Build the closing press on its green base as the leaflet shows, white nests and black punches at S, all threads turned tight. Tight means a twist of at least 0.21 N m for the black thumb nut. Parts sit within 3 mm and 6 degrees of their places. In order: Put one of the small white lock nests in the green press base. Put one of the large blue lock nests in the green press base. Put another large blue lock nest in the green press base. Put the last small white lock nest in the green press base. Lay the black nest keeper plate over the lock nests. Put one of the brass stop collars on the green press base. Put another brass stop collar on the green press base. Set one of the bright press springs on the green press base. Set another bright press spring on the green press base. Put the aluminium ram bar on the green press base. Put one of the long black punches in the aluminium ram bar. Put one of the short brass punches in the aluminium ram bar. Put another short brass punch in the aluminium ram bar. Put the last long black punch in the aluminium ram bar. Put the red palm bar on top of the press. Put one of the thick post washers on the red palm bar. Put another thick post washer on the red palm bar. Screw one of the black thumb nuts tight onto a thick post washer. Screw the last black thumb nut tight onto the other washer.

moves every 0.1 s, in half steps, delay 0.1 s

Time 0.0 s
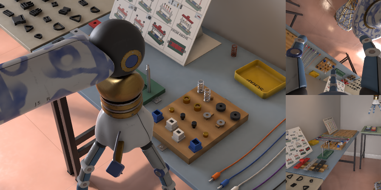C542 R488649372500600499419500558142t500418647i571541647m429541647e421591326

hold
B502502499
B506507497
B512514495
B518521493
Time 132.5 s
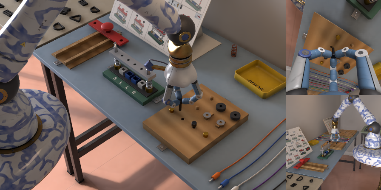C542 R515722495500600500575500566010t500487632i511506632m489506632e454606476

R444438573i493496495
R442438575
R444440577t500504497
R442450581
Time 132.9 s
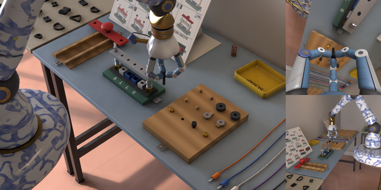C542 R503709510501600500575500566010t500487632i511506632m489506632e442599479

R440466581
R446488571
R459512554
R476538533
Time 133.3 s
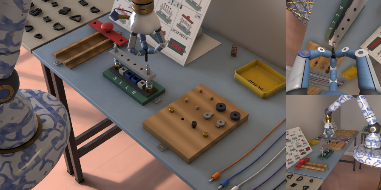C542 R491704526500600499575500566010t500487632i511506632m489506631e437598483

R489554517t500506497i492496494m507495495
R496548506
R498532500502500500500
hold
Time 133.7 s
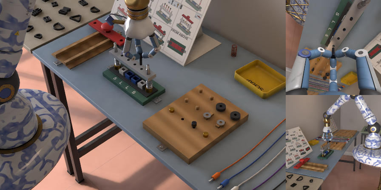C542 R489713529500600499575501566010t500487632i511506632m489506631e440601487

R500504498
hold
R500500500
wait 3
R500500500t500505497i493496495m507496496
R500504502498500496500
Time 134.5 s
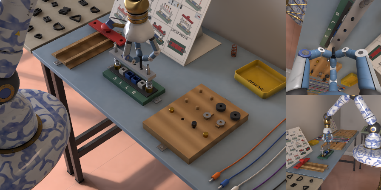C542 R489714529500600500575500566010t500487632i511506632m489506631e440601487

R502506504
R500508502
R500508500
R500508500
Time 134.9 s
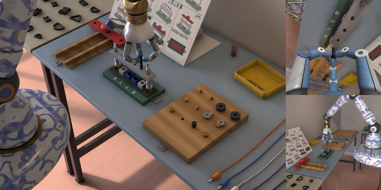C542 R489716530502600499575499566010t500487632i511506632m489506632e440602488

R500506500
hold
hold
hold
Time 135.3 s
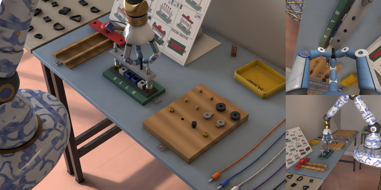C542 R489717530502600499575499566010t500487632i511506632m489506632e441602488

R500514500
R500526500
R500530500
R500524500
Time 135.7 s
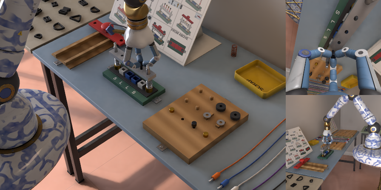C542 R489721530502600499575499566010t500487632i511506632m489506632e443604490

hold
R500504500
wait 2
Rt500504498i495497497m505497497
Rt500501499i498499499m502499499
Rt500499500i501500500m499500500
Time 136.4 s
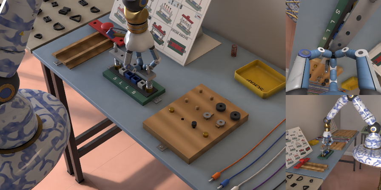C542 R489723530502600499575499566010t500487632i511506632m488506632e443604491

Rt500499500i501501500m499501500
Rt500498500i502501500m498501500
Rt500498499i502501499
Rt500495500i504502500m496502500
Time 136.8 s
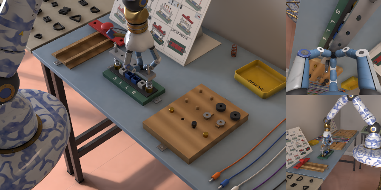C542 R489723530502600499575499566013t500485632i513507632m487507632e443604491

Ri504502500
Ri503502501
Rm499501500
hold
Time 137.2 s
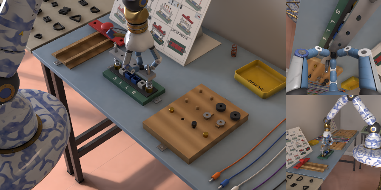C542 R489723530502600499575499566023t500480632i517509632m483509632e443604491

hold
R500480500
R502460498t500499500i501501500m499501500
R507444490
R515440479
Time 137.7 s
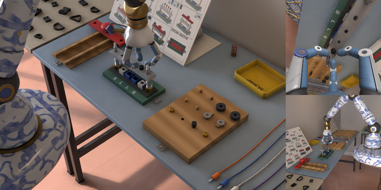C542 R489716529502600500575499566024t500479632i518510633m483510632e440601488

R533456454
R550482429
R561502415500500502500
R563516411
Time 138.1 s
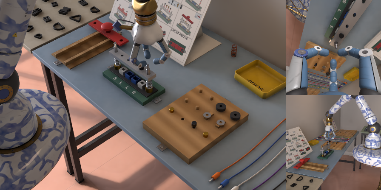C542 R497710518502600500575499566025t500479632i518510633m482510632e440599483

R559540417500500502500
R550562429
R539574444
R526570461500500500500
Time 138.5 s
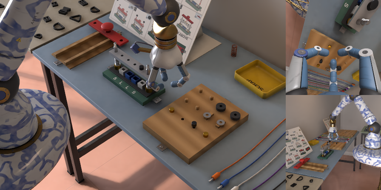C542 R509722501500600500575500566025t500479632i518510633m482510632e453605478

R513552479
R504532494
R500514500
hold
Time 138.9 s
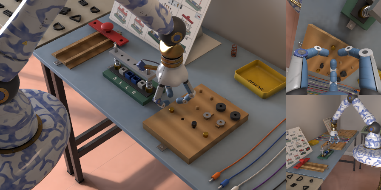C542 R511730498499600500575500566025t500479632i518510633m482510632e458609478

hold
hold
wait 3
R500512500
R502526500
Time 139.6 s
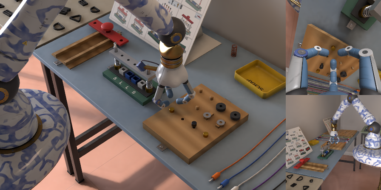C542 R511730498500600500575500566025t500479632i518510633m482510632e458609478

R502534500
R500536498
R500530498
R500520500
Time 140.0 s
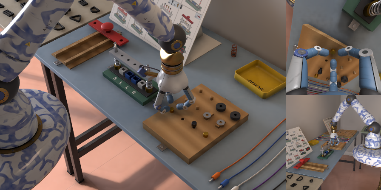C542 R511738498499600500575500566025t500479632i518510633m482510632e462613480

hold
R498502500
Rt500503500i498499500m502499500
R500500500t500505500i496498500m504498500
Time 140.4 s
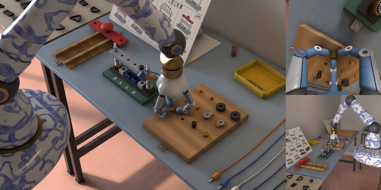C542 R511739498500600500575500566025t500479632i518510633m482510632e462614480

Ri496498500
Rt500504500i496498500m504498500
Rt500503500i496498500m504497500
Rt500500499i498499499m502499499
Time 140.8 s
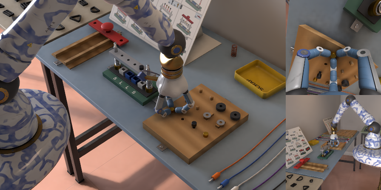C542 R511739498500600500575500566015t500485632i514508633m486508632e462614480

Rt500506496i490494493m509494493
Rt500510493i486492489m513493489
Rt500509495i488493491m511494492
hold
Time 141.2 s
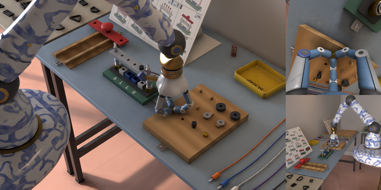C542 R511739498500600500575500566010t500487631i511507631m489506631e462614480

Ri490493493
Rt500507496i490494493m510495494
Ri491494493m509495494
R500496500t500506497i492494494m508495495
R500480500t500505497i492495494m507496495
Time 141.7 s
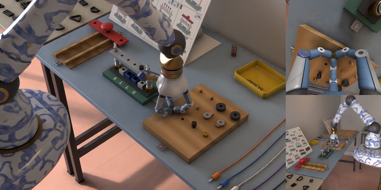C542 R511739498500600500575500566010t500487631i511507632m489506631e462614480

R500462500i493495495
R494440508m507496496
R487426517
R476416533
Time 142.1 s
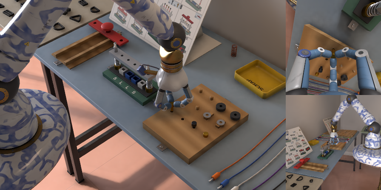C542 R511732499500600500575500566010t500487631i511506632m489506631e458610479

R465412548i492495494m508496494
R457412558t500506496i491494493m508495494
R450420565m509495494
R444442575
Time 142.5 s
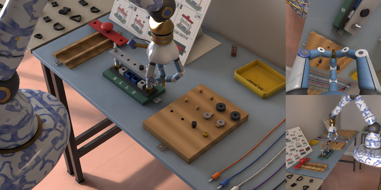C542 R503712509500600500575500566010t500487631i511506632m489506631e443600479

R439466585m508495494
R437494591
R437516587
R450536569
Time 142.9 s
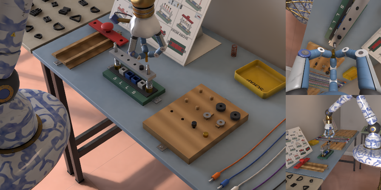C542 R490706527500600500575500566009t500487631i511506632m489506631e437599485

R465546546
R483540523
R494528508
hold
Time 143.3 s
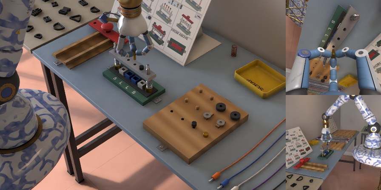C542 R484715535500600499575501566009t500487631i511506632m489506631e439602490

R500504500
hold
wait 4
R500502498
R502506498
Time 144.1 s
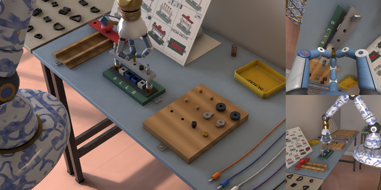C542 R483716536500600500575500566009t500487631i511506632m489506631e439602490

R502510498
R502510500
R500510500498500498500
R500510500
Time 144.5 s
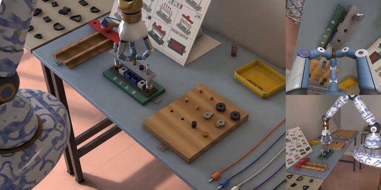C542 R484718535500600499575500566009t500487631i511506632m489506631e440603491

R500508500500500500500
hold
hold
hold
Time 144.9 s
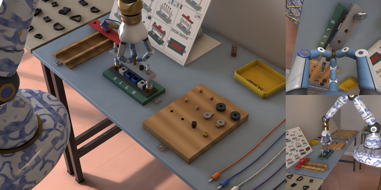C542 R484719535500600499575500566009t500487631i511506632m489506631e440603492

R500508500
R500516500
R500518500
R500514500
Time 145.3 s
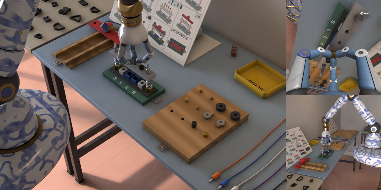C542 R484722535500600499575500566010t500487631i511506632m489506631e441604492

R500508500
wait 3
Rt500503498i496497497m504498497
Rt500500501i499500500m501500500
Rt500499500i501500500m499500500
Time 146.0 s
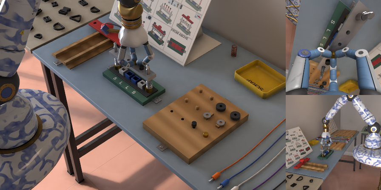C542 R484723535500600499575500566010t500486631i511506632m489506631e442605493

Rt500498500i501501500m499501500
Rt500498499i502501499m498501499
Rt500497499i502501499m498501499
Rt500497500i503502500m497502500
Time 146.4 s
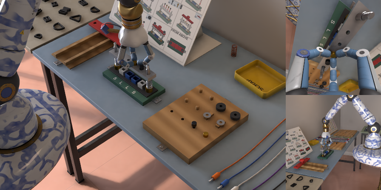C542 R484723535500600499575500566014t500484632i513508632m487507631e442605493

Ri503502501m496502501
Rt500498501i503502501m497502501
hold
hold
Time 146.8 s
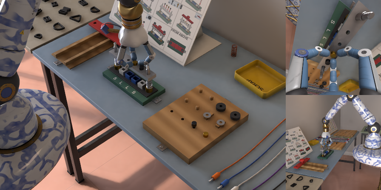C542 R484723535500600499575500566022t500481632i516510632m484509632e442605493

hold
R500484498
R500464498
R504446492
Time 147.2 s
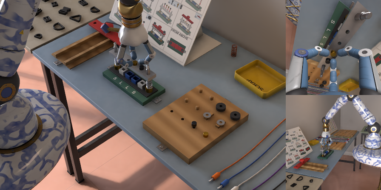C542 R484720535500600500575500566023t500480632i517510632m483509632e440603491

R513440485t500499500i501501500m498501500
R528456463
R545476442
R558492427
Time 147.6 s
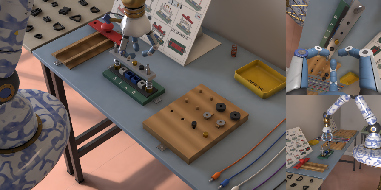C542 R489710528500600500575500566025t500480632i518511633m482510632e439600485

R564498419
R567502415
R567508415
R565516417
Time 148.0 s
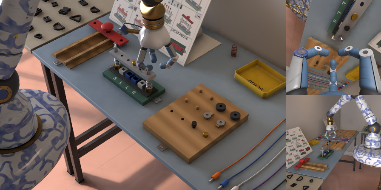C542 R503711511500600500575500566026t500480632i518511633m482510632e445601479

R564524419
R565528417
R565530417
R562530419
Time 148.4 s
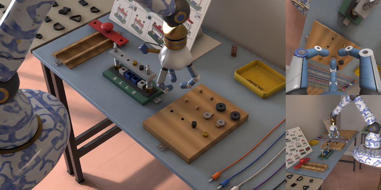C542 R517717494500600500575500566026t500480632i518511633m482510632e454605474

R564530419
R562530421
R558530425
R545534442
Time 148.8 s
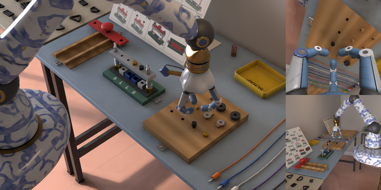C542 R530723477499600500575500566026t500480632i518511633m482510632e464613468

R530538462
R515534483
R504524494
R500510500
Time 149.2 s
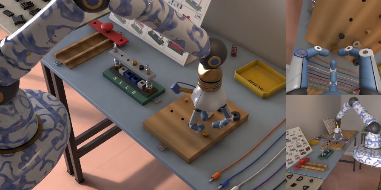C542 R534730472500600500575500566026t500480632i518511633m482510632e469618466

hold
R500500500
hold
hold
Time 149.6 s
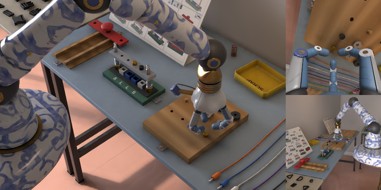C542 R534730472500600500575500566026t500480632i518511633m482510632e469618466

hold
hold
hold
hold
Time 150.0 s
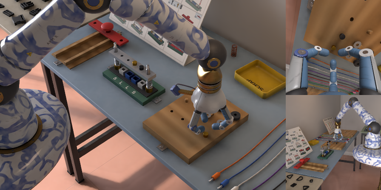C542 R534730472500600500575500566026t500480632i518511633m482510632e469618466

hold
hold
hold
R500512500
R498524502
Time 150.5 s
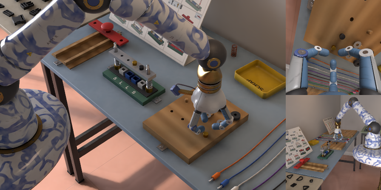C542 R534731472500600500575500566026t500480632i518511633m482510632e470619466

R500534502
R500536502
R500530500
R500518500
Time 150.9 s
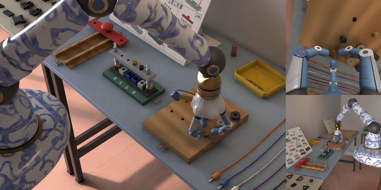C542 R534738472500600500575500566026t500480632i518511633m482510632e473622467

R498508500
hold
R500500500
Rt500503500i498498500m502499500
